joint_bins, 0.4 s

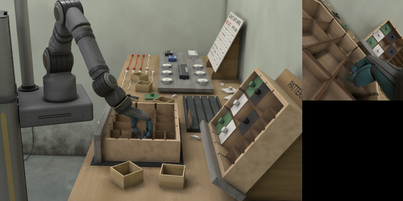R joints 81 33 7 105 63 32 -108, 279 -426 50, 6 -5 -100, 93 -35 7, 0, tips 13 32 104, 18 44 105, 4 45 105. Torso joints 530. Base. Camera -85 -1601 593, 30 90 -32, 95 -31 1

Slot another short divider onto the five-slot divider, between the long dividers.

128 128 128 129 128 128 127 11 124 103 141 130 146 137 128 140 134 128 128 128 128
